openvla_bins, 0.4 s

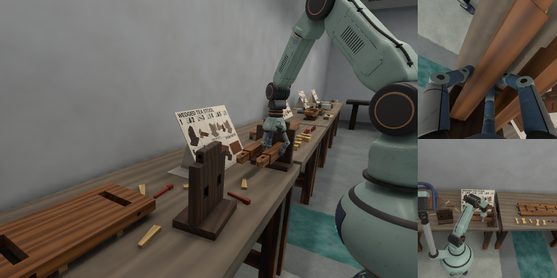R 271 52 1012, -3 97 22, -85 -14 51, 30, tips 0 -35 147, 10 13 142, -11 13 142. Base. Camera 399, 4 -97 -25

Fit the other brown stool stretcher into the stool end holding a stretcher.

134 125 137 128 128 128 27 128 128 128 129 129 128 127 128 128 128 128 128
